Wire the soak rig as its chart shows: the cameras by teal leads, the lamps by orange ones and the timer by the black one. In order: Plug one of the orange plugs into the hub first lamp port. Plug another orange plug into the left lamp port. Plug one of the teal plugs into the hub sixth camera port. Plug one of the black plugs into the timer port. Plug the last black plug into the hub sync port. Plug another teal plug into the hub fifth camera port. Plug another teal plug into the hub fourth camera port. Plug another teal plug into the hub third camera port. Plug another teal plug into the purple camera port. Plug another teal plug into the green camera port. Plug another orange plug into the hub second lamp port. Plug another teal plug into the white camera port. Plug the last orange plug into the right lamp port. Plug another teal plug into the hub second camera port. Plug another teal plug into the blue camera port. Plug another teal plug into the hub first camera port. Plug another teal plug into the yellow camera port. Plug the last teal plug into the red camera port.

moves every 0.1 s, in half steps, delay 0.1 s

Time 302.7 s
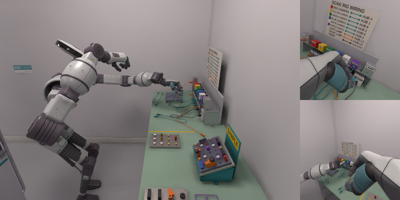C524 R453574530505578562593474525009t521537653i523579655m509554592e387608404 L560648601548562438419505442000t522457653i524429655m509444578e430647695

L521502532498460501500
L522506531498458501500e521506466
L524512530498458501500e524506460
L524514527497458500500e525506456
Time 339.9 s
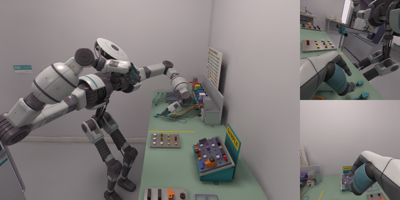C524 R478575461544578544587474458009t521537653i523579655m509554592e346608408 L522692592435567536545496589012t521466653i523419655m509446593e537614691

L444522539500470500500
L450524536500472500500e415514570
L466526522500482500500e449502539
L484528509e487496509
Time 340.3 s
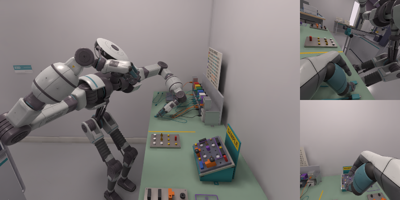C524 R478574461544578544587474458009t521537653i523579655m509554592e346608408 L512696597429567524529496596012t521466653i523419655m509446593e522618704

L499528498
L502526499
L500516500
Li499499500
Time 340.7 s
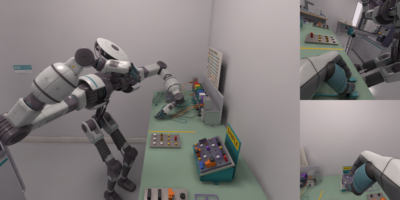C524 R479575461544578544587474458009t521537653i523579655m509554592e346608408 L510701598429566522526496596012t522466653i524420655m509446593e522617704

Lt499499500
hold
Lt498499500i498498500
L498506504t499496500i500503500
L500504506t499494500i500504500
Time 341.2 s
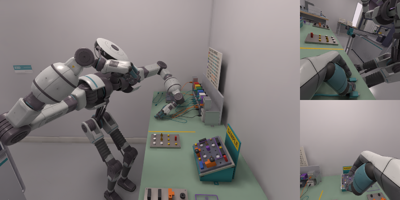C524 R478575461544578544587474458009t521537653i523579655m509554592e346608408 L510701598429566522526496596012t522466654i524420655m509446593e522617704

L500504506t499494499
Lt499494500i500505500
Lt498494500i500505500
Li500505500
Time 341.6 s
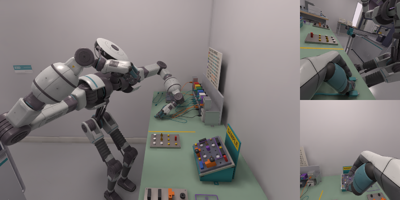C524 R478575461544578544587474458009t521537653i523579655m509554592e346608408 L510701598429567522526496596005t523460653i524423655m509446593e521617704

Lt498494500i500506500
Lt498493499i500502500
Lt499493498i501506498
Lt499489496i502511496m500500497
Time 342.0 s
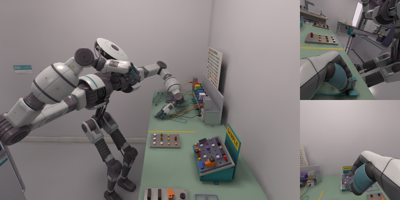C524 R478574461544578544587474458009t521537653i523579655m509554592e346608408 L510701598429566522526496596000t523457655i524427656m509446593e521617704

Lt500485494i503516494m500501496
Li502515495
Lt499484495m500500496
Lm500500496
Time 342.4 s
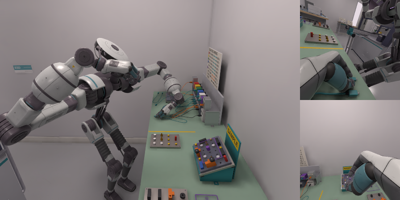C524 R478575461544578544587474458009t521537653i523579655m509554592e346608408 L510701599429567522526496596000t524456653i525428655m509447589e521617704

hold
L500500500m500500496
L500490500
L501474502m500500496
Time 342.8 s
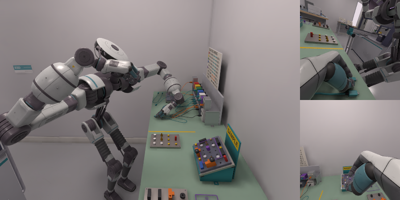C524 R478574461544578544587474458009t521537653i523579655m509554592e346608408 L510701599429566522526496596000t523456654i524428655m509447585e521617704

L501450504500498497500t501487496i502513496m500500496
L502432509500496494500t501492498i501509498
L505410517504494489500t501493498i501508498m500499498
L509396529504492483500t502492498i502509497m500498499e413510547
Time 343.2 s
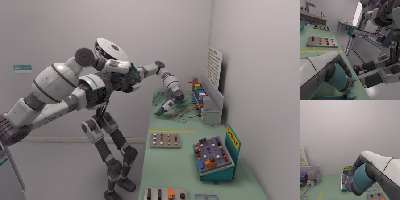C524 R479575461544578544587474458009t521537653i523579655m509554592e346608408 L510692599430568521525495597000t522455653i524427655m509446580e515617708

L514392541506486479500t502490497i502511496m500498499e398516550
L520396549507480475500t502488496i502512496e391518548
Re502502499 L525408555510476475500t502486496i502513496e397520537
L527420558513472475500t502485495i502514495
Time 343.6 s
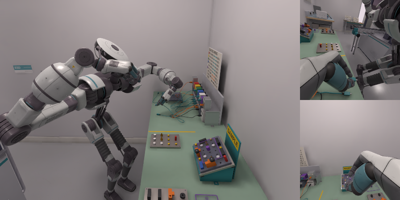C524 R478574461544578544587474458009t521537653i523579655m509554592e346608408 L513672607439577518514489598000t522456654i524428655m509444579e495619718

L530434559513470478500i502515495
L532446557513468481500
L533454556514466485500e438512512
L535460555515464487500e447510509
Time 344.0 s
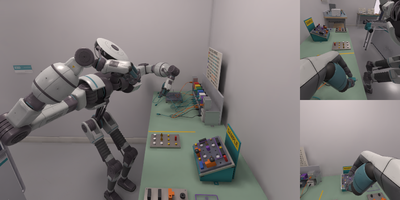C524 R478575461544578544587474458009t521537653i523579655m509554592e346608408 L520658618449585512490480598000t522455653i524428655m509444579e476622723

Re498498501 L533468553513462491500e450506507
L534474550512462492500e454500506
L532480549510462494500e454496506
L532486549510462496500e461496505
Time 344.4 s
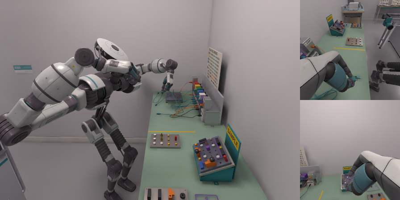C524 R478574461545578544587474458009t521537653i523579655m509554592e346608408 L527651629453588507463473589000t522455653i524428655m509444579e465624724

L533488546507460499500e463494503
L531490542506460500500t502487496i502514496e467496502
L531494542504460502500t503485496i503515495
L530496540504460502500t502487496i502514495
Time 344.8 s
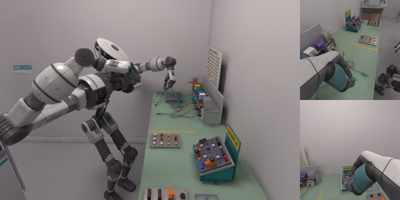C524 R478575461544578544587474458009t521537653i523579655m509554592e346608408 L533648638453588499440469574000t522455653i524427655m509444579e457623725

L529498539503458503500t503485496i503515495
L527498537500458503500t503485495i502515495e466500501
L528502534498460501500
L526504536498460501500
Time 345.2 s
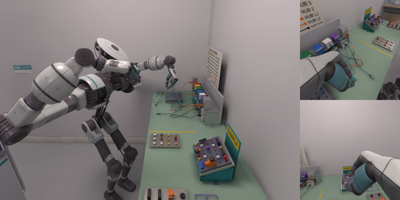C524 R478575461544578544587474458009t521537653i523579655m509554592e346608408 L539647645453587486422466553000t522455654i525428655m509444579e451621725

L526504536497460503500
L526504533497460503500e472500498
L525506531496460501500t502488496i502513495
L525506531496460501500t502489497i502512496
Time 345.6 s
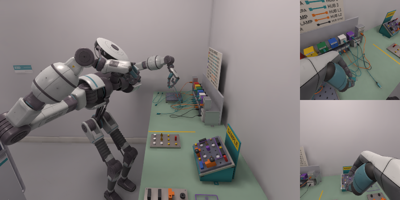C524 R478574461544578544587474458009t521537653i523579655m509554592e346608408 L544648652457585471411466530000t523455653i524427655m509444579e445620725

L525506531494458500500t502488496i502513496
L524510530494458500500t503489497i502512497e468502497
L521512530494460500500t503487496i502513496e465508496
Re498498501 L522512528493460498500t502486496i502515495e469506495
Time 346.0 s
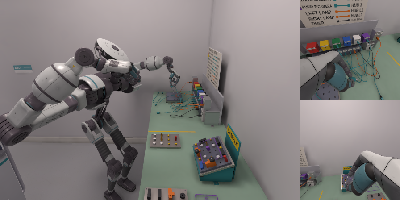C524 R478574461544578544587474458009t521537653i523579655m509554592e347608408 L550650658467584456406465505000t523455653i524427655m509444579e438620724

L524512527493460498500t502485495e469502495
Re496494501 L524510527493460498500t502486496i502514495e472502495
L522516526493460498500t502485496i502515495e472502495
L522514526493458495500e471502494
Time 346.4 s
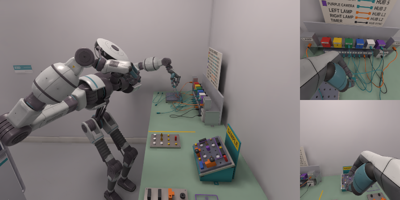C524 R478575461544578544587474458009t521537653i523579655m509554592e347608408 L554652662479581446408465484000t523455653i524428655m509444579e433621723

L522516526493458495500t502485495e473504494
L523518523493460495500e479506494
L524518521493460495500e480504496
L524520521493460495500e483506496
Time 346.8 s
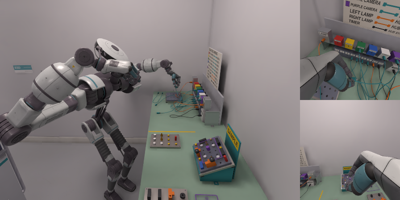C524 R478574461544578544587474458009t521537653i523579655m509554592e346608408 L561655668500578438417466457000t523455654i524427655m509444579e428622722

L524522521495458494500e486506496
L523522520495458494500e489508496
L524524519496460493500e493510498
L526526517496460493500e502520499
